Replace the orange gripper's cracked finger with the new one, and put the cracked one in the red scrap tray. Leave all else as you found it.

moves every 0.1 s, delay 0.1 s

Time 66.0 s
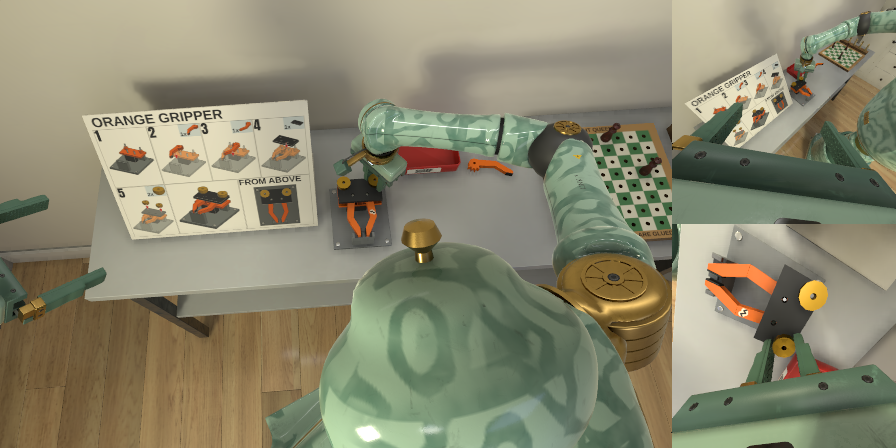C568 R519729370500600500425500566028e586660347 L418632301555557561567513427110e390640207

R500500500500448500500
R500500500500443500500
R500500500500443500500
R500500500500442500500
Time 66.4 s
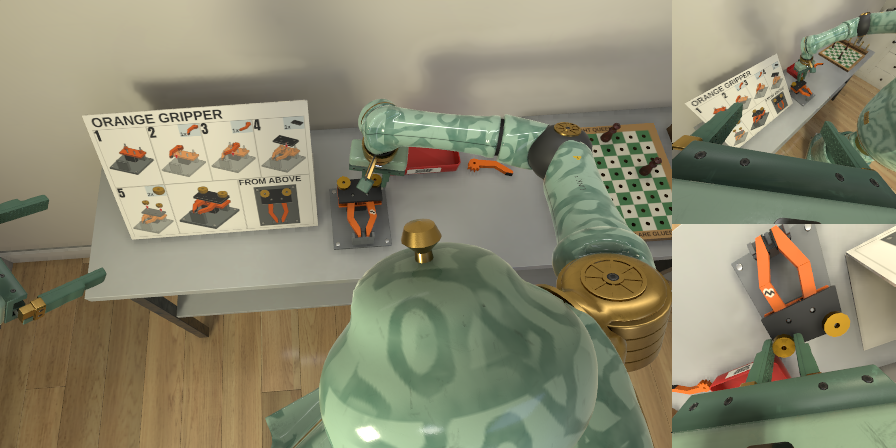C568 R519729370500600500400500494028e587661347 L418632301555557561567513427110e390640207

R500500500500441500500
R500500500500441500500
R500499500500442500500
R499499500500442500500
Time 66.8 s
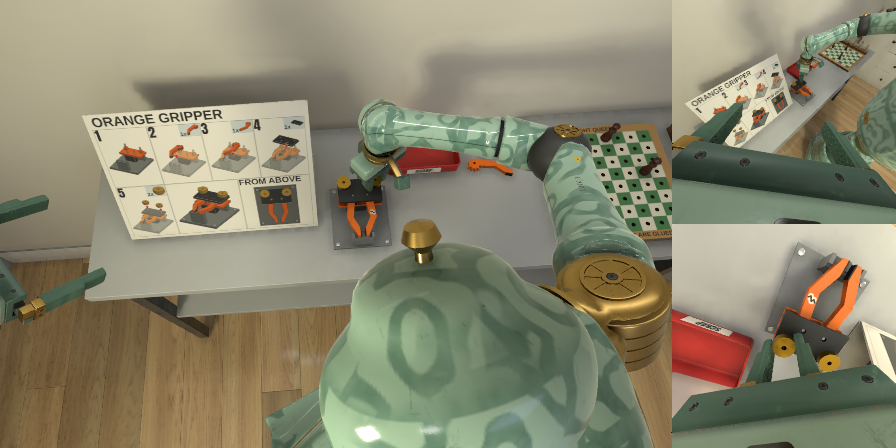C568 R519729370500600500438500422028e587661346 L417632301555557561567513427110e390640207

R499499500500442500500
R499499500500442500500
R500499500500441500500
R500499500500441500500
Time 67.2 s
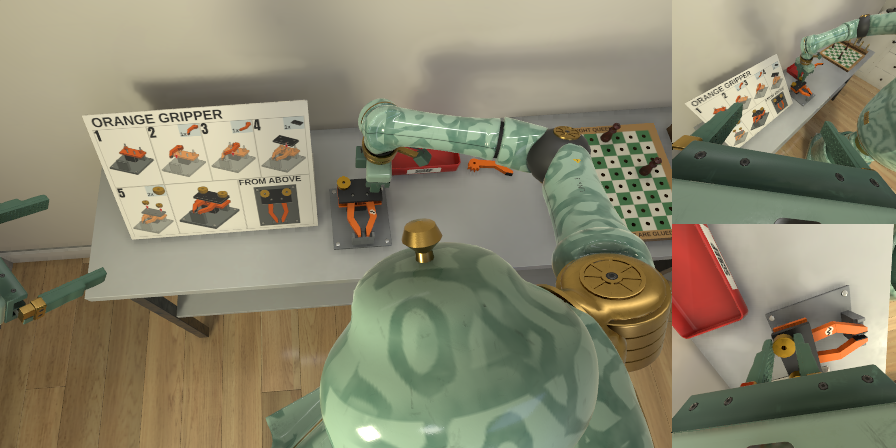C568 R519729370500600500517500401028e587662346 L418632301555557561567513427110e390640207

R500499500500442500500
R499499500500442500500
R499499500500442500500
R499499500500441500500
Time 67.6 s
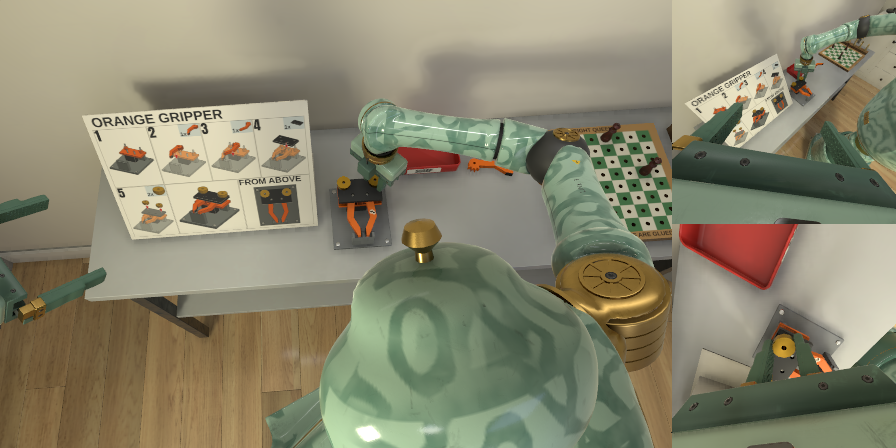C568 R519729370500600500584500446028e586663346 L418632301555557561567513427110e390640207

R499499500500441500500
R499499500500442500500
R499499500500442500500
R499499500500442500500
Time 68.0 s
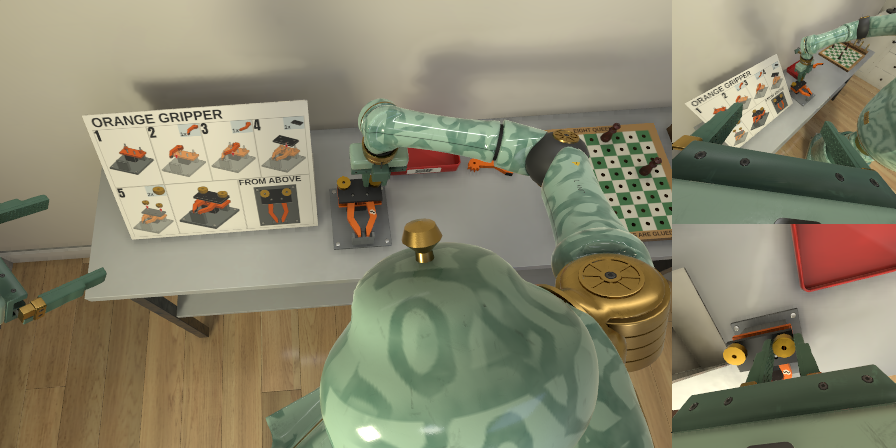C568 R519729370500600500596500527028e586664345 L418632301555557561567513427110e390640207

R499499500500442500500
R499499500500443500500
R499499500500445500500
R499499500500450501510
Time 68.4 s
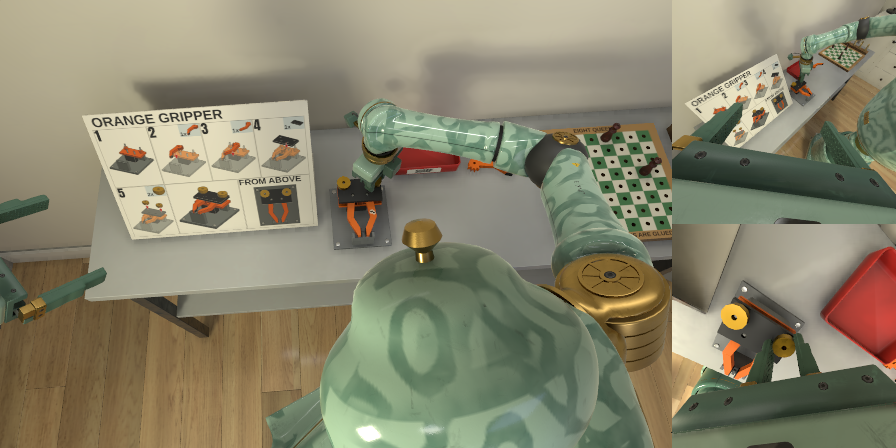C568 R519729370500600500547500589028e586664345 L418632301555557561567513427110e390640207

R499499500500468501500
hold
hold
hold
